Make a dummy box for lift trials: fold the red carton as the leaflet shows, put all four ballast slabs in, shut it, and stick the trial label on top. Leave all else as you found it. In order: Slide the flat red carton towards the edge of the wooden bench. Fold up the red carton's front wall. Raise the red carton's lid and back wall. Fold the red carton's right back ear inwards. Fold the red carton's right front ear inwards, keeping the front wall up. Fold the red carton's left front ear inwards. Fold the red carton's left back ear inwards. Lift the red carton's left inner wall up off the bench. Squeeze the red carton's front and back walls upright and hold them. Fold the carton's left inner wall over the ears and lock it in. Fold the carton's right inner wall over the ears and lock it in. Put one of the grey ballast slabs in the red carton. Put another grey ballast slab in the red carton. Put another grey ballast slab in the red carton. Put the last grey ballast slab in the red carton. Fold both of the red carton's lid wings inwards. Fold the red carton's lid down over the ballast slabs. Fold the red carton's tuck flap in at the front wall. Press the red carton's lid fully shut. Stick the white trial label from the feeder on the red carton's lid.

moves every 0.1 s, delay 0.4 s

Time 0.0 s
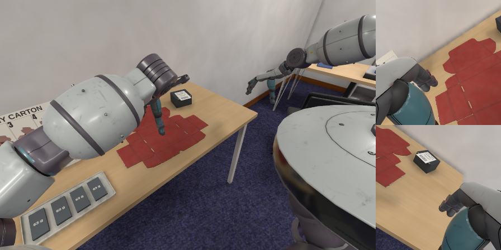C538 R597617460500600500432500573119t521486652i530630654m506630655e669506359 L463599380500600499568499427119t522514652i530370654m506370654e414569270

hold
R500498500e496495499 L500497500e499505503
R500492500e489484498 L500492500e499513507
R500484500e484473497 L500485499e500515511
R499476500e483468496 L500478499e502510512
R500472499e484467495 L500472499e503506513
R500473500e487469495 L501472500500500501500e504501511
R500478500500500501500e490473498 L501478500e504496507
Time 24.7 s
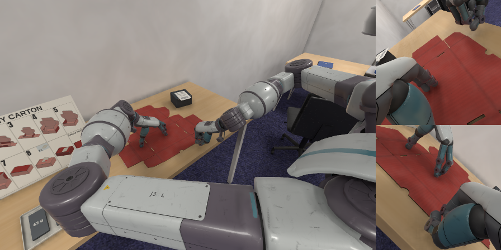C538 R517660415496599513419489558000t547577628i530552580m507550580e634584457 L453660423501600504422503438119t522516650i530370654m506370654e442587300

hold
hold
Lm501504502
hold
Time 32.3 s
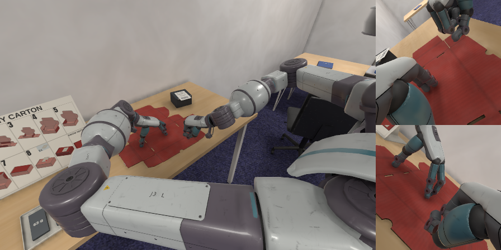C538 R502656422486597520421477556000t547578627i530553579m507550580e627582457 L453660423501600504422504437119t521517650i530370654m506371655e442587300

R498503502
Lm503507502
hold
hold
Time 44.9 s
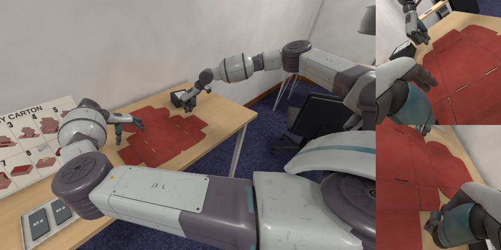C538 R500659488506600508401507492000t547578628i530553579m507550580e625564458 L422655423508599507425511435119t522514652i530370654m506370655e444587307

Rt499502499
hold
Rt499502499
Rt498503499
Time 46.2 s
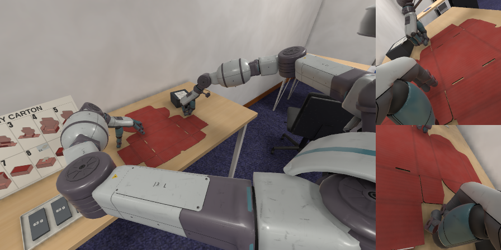C538 R499666489506599508401507491000t547579627i530553579m507550580e622569458 L422659423507600507425510435119t522514652i530370654m506370655e444588308

R514502482500499499500 L516502478t501499500
R513502482 L516501479e494498468
R514503482500498500500e512492502 L516501480500499499500t502498500
R514503482 L516501480t503500500
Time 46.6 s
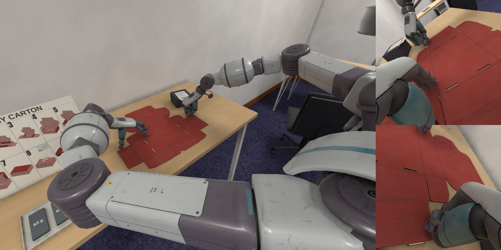C538 R503666486506599509401507491000t547580626i530553579m507550580e626567458 L427659419507600506425509435119t521515651i530370654m506370655e443588303

R514503482 L516501479501498499500t502502499
R514503482500499499500i500500501 L515501479t502507498
R514503481500498499500 L515501479
R513503482 L515501481500499498500t502505498e499496477
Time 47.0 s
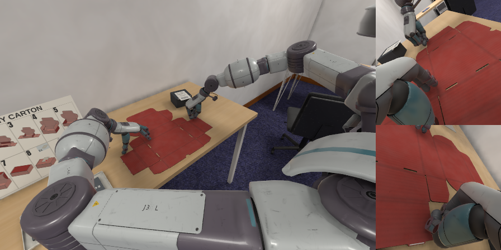C538 R509666479505599509401506489000t547580626i530553579m507550580e632564459 L433660411507600507426509434119t520514651i530370654m506370655e440587290

R509503489i500499500 L510501488
Ri500499500
R501503499t498503499 Lt500495503
Ri499500500 Lt499497503
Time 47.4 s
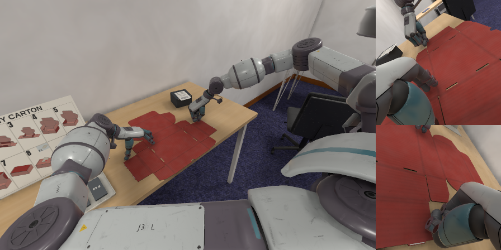C538 R513666472505599509401506488000t546580626i530554579m507550580e637561459 L438660403507600507427510433119t521519649i530370654m506370655e439587279

Ri499500500 Lt499495503
Lt500492502
R500497501 L499497502t500491503
R500488504t499502499 L498491503t501491503
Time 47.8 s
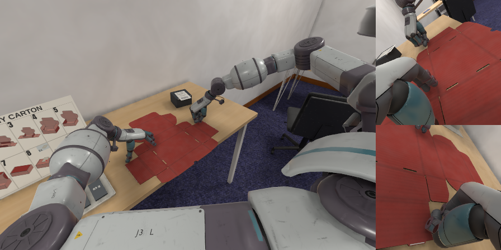C538 R515666470505599509401506488000t546580626i530554579m507550580e639560459 L441660400508599507427511432119t522521649i530370654m506370655e439586275

R503482496500502501500t500501499e508483499 L504487504500500500500t501493502
R510482477501506503500t501499499e515474498 L517488504499500501500t500501500
R517488460501510505500 L528492504499500502500t500504499
R521495453500511506500 L533498503498501502500
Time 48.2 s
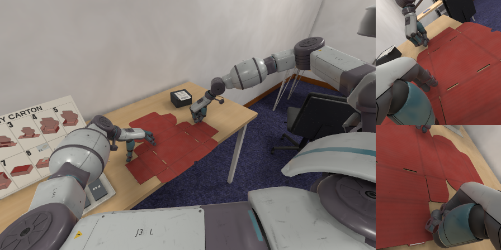C538 R515665470506599509401507488000t546580627i529555579m507550580e640560459 L441659400508599507427511432119t521514652i530370654m506370655e438586275

R521500452500511506500e539522500 L535502502498501502500
R520499451500512506500e541539498 L538502503498501502500e498499501
R523500449500514506500e538542496 L540505502498501502500e499498503
R522494447501515508500i500499500e531534494 L535502503499502502500e500495506
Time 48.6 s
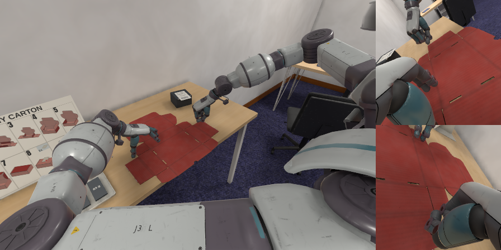C538 R519659460502600510400502497000t547578627i529555579m507550580e645552458 L448655402506600506427508432119t522513652i530370654m506370655e438582276

R524501443501514507500t500501500 L530512500498502501500
R519502442502514507500 L517512500
R514507442502514508500t499502499i501498500e497541496 L505512501
R507513442503514509500t499502499e480546497 L499513500
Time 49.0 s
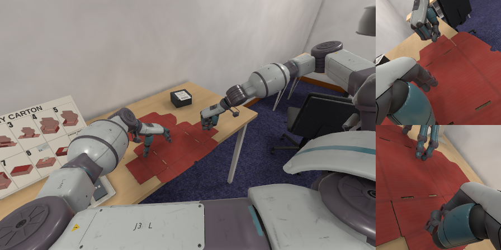C538 R527658440494599510401493515000t547578626i529555579m507550580e660564457 L463656403502600503426504433119t522514652i530370654m506370655e438582276

R499518442504514509500e462555496 L499514500
R493523442505514509500e448565491 L499519500t499499500m499499500
R490525446505513509500e443567485 L499523500
R491519464504509506500e458547487 L498523499
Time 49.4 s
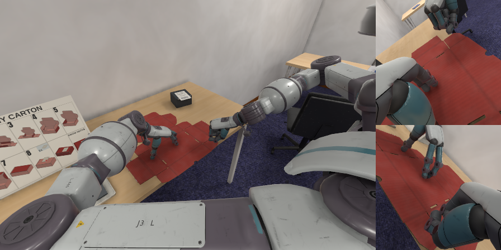C538 R534658419487598514407483532000t547578627i529554579m507550580e666579455 L469660402502600502425502434119t522514652i530370654m506370655e438583278

R495511485 L498523498498500500500t499496501
Lt499495502m498497502
L498523499t499495502m498497502
Lt500494502
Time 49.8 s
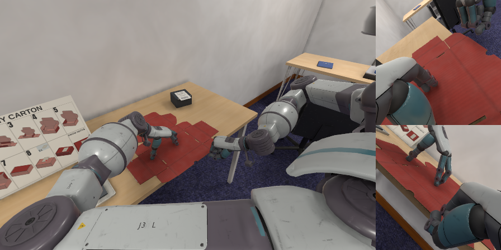C538 R531665394475594523420466549000t547578627i530553579m507550580e649602452 L470660403502600503425503434119t522517651i530370654m507372653e438584278

R497502502 Lt500493502m498496502
R497506502501503501500
R496514502503510504500
R494519502504514506500 Lt500494502m497496502
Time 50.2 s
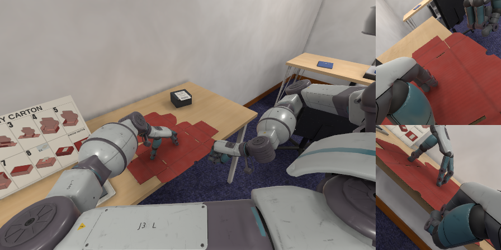C538 R531666392475593525421465550000t547578627i530553579m507550580e644608450 L470660403501600503425503434119t521517651i530370654m507371653e438584278

R491517505504514506500e479530485 Lt500494502
R489512508504511504500e482519490 Lm497495502
R489507511503507502500e487509495 Lt500493502
R490500510e493501499
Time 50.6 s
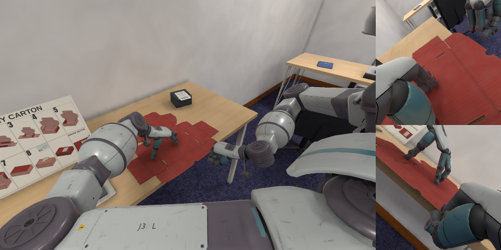C538 R531669392474592530427461556000t547578627i530553579m507550580e642612449 L470660402502600504425504434119t521515651i530370654m507371654e438584277

R493493508e497495502 Lm497495501
R494488506499499499500e500490505 Lt499494502
R495486506498497498500e502487507
R494484508497496497500t499504498e504484508 Lt498494501m497494500
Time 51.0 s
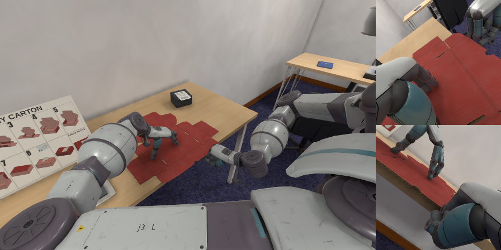C538 R527673395473589537437455563000t547578627i530553579m507549580e635621444 L469660402502600504425504434119t522514651i530370654m506370655e438584277

R491482510497495497500t499505497e505479510 Lt497495501
R488480513496494496500e506474512 Lt497497500
R485480517495492495500t499507495e508469514 Lt500499500
R482481521495491494500t499508494e509466514 Lt501500500
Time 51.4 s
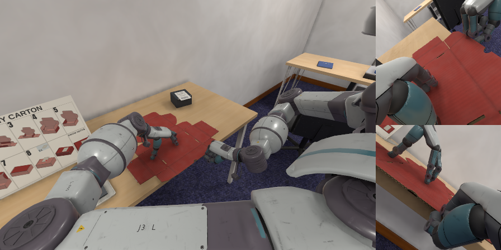C538 R526668396474589536435456562000t547577628i530552579m507550580e635618446 L469660402502600504425504434119t521514651i530370654m506370655e438584277

R480483524494491493500t498508494e508466512 Lt498500499
R478487526495493494500t498509493e506470510 Lm499494500
R477493526496495496500t498509493e503479507 Lt500499500
R477500526t498510493e500488504 Lt497498500m499493500
